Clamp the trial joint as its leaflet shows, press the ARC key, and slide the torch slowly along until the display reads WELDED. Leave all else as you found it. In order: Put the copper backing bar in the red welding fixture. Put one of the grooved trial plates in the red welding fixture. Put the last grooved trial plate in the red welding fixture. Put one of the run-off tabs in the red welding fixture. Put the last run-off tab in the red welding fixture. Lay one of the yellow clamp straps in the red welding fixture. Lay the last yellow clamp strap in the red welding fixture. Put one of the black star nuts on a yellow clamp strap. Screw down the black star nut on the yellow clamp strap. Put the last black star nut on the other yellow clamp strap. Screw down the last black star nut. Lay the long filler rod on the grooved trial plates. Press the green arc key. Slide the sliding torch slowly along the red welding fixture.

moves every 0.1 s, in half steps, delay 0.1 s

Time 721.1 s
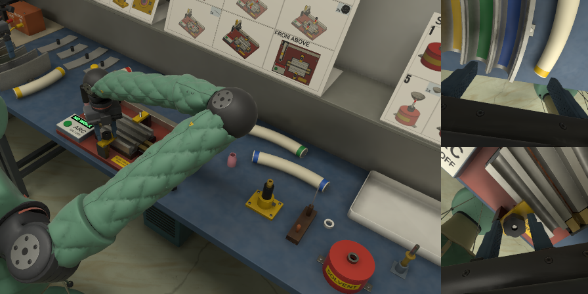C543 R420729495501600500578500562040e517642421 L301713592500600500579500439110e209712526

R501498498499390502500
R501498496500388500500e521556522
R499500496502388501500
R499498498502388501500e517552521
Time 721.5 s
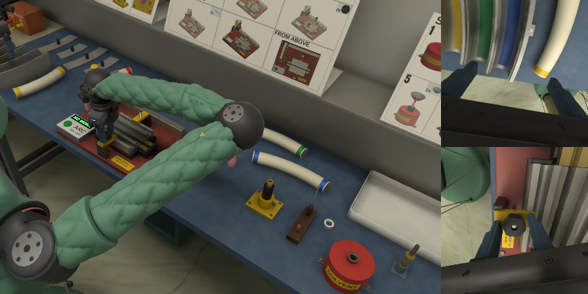C543 R420730495500600500509500600040e522653424 L301713592500600500579500439110e209712526

R501498498500390500500
R501498498500388500500e513550522
R501500496500390500500
R501498498500390500500e510548519
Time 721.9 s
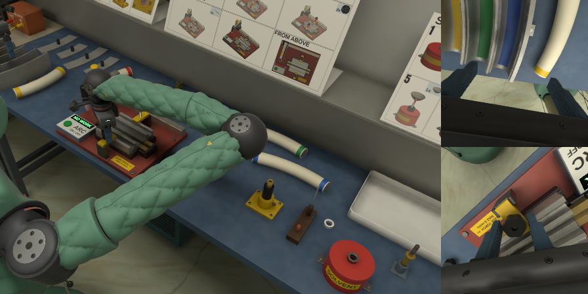C543 R420730495500600500427500568040e526663427 L301713592500600500580500439110e208712526

R501498496500388500500
R499498498500390500500e508546518
R499498498500388500500
R501498498500388500500e505546520
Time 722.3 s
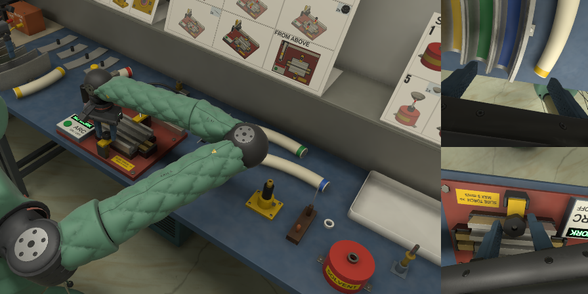C543 R420730495500600500400500505040e528672429 L301713592500600500579500439110e208712526

R501498498500414500500
R501498496502456501500
R499498496
hold
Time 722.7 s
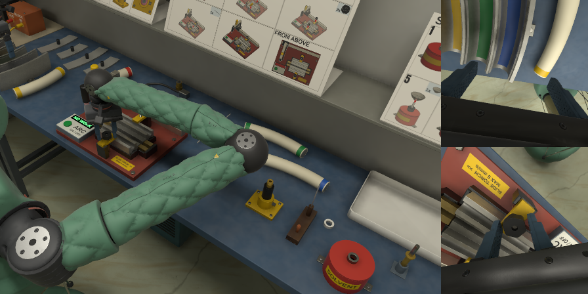C543 R420730495499600500406499466040e529677430 L301713592500600500579500439110e208712526

hold
hold
R501498498500500500460
hold
hold
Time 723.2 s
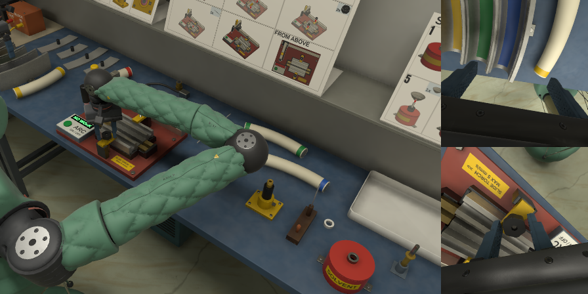C543 R420730495499600500406499466032e529676430 L301713592500600500580500439110e208712526

hold
R501498496500508500500
R501498496500544500500e493486502
R501498496500584500500
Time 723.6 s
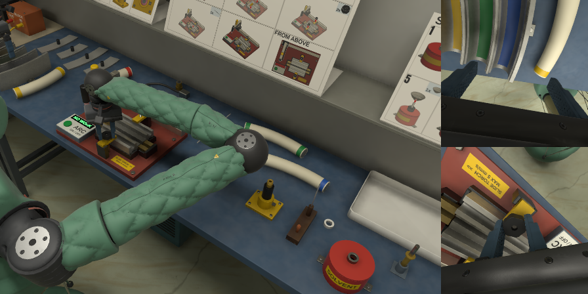C543 R420730495499600500402499478031e528675430 L301713592500600500580500439110e208712526

R501498496500608500500e489460495
R501498496500614500500
R501498496498610499500e486458496
R501498496498612499500
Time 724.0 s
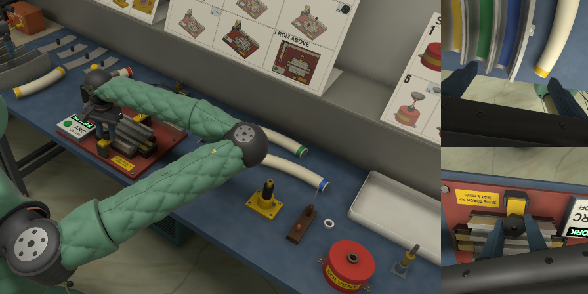C543 R420730495500600501411499545031e527666428 L301713592500600500580500439110e208712526

R499498496500612500500e483456495
R499498496500612500500
R499498496500612500500e481454495
R499498496500612500500
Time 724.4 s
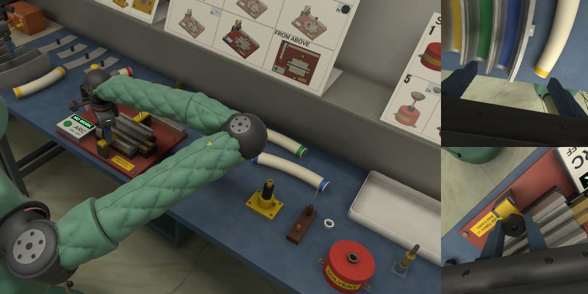C543 R420730495500600501480499598031e523656425 L301713592500600500579500439110e209712526

R499498498500612500500e478452496
R499498498500612500500
R499498498500612500500e474452495
R499498498499612502500e470450494
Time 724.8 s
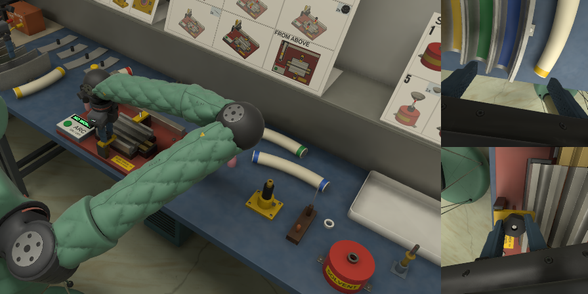C543 R420730495501600500549499587031e519646422 L301713592500600500579500439110e208712526

R499498498499610502500
R499498498500610500500e468450496
R499498498500610500500
R499498498499610502500e462448494
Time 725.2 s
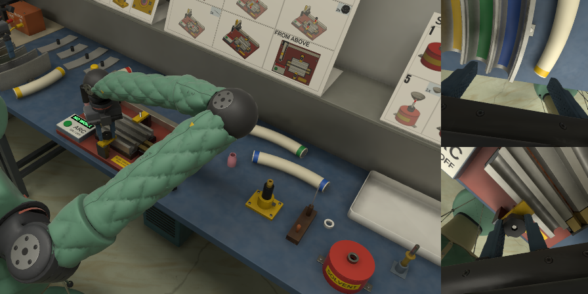C543 R420730495500600500599500515031e513634419 L301713592500600500580500439110e209712526

R501498498499610502500
R501498498500610500500e454444494
R501498498500610500500
R499498498500610500500e443440496
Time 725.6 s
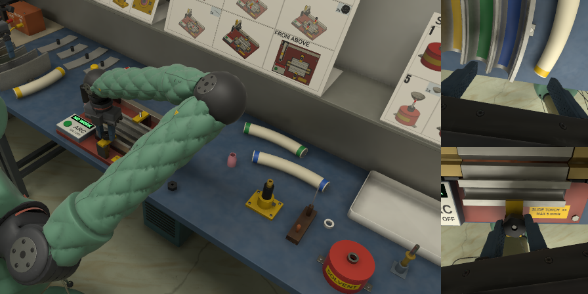C543 R420730495500600500585500447031e504622416 L301713592500600500580500439110e208712526

R501498498500610500500
R501498498500610500500e431438495
R501498498500610500500
R501498498500610500500
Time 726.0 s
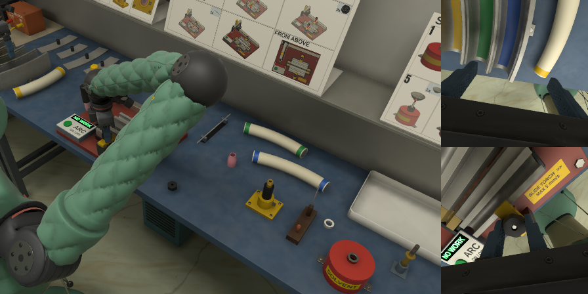C543 R420730495499600500521500402031e490608412 L301713592500600500579500439110e209712526

R501498498500610500500e410438497
R501498498498604499510
R501496498498564499509
R501496496500526500500
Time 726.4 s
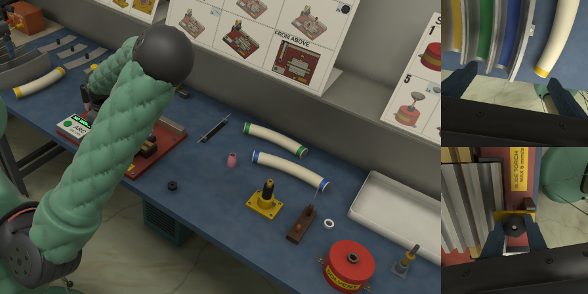C543 R419730495499600500446499416041e474597410 L300713592500600500580500439110e209712526

hold
R501498496500492500500
R499498496500454500500
R499498498500414500500
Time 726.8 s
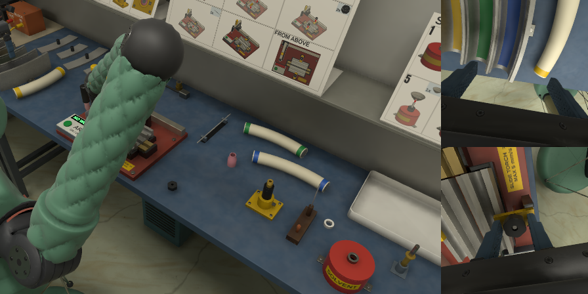C543 R420730495499600500449499414040e477599410 L301712592500600500579500439110e209712527

R502498499500392500500
R502498499500390500500
R501498496502390501500
R499498496502390501500
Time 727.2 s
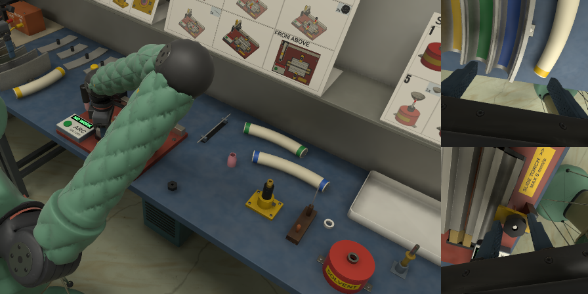C543 R420730495499600499522499403040e495613413 L301713592500600500579500439110e209712526

R499498496502390501500e559568528
R499498498500388500500
R501498498500388500500
R501500498500388500500e544566528
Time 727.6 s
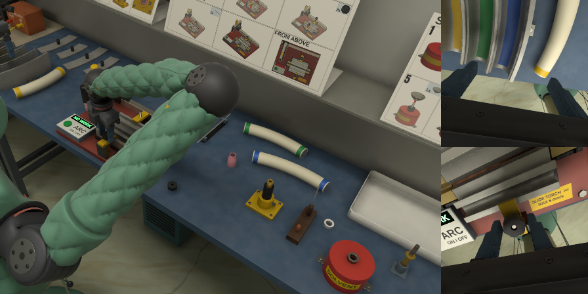C543 R420730495500600499591500458040e507626417 L301713592500600500580500439110e208712526

R501498498502390501500
R499498496502390501500e535560524
R501498496500390500500
R501498498500390500500e528558526
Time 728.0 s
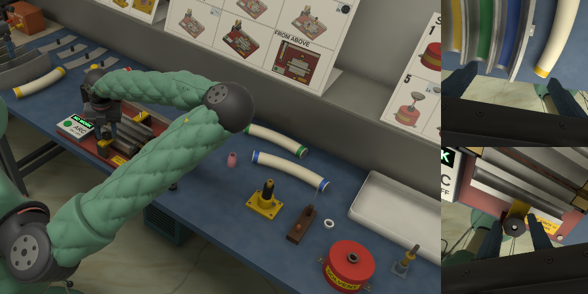C543 R420730495500600500597500526040e515638420 L301713592500600500579500439110e209712526

R501498498500388500500
R501498498500390500500e523556523
R501500496500390500500
R501498498500388500500e521556522
